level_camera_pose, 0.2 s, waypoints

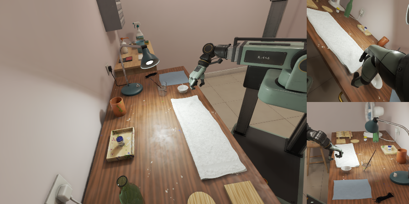R 203 504 787, -2 100 -7, -84 -5 -54, 25, tips 17 19 107, 16 75 107, 6 44 74, -10 40 66. Camera 567, -8 58 81, 99 14 0
R551626447498600493416495446025t500500500i500500500m500500500r500500500

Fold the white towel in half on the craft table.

R551612447498600493416495446025
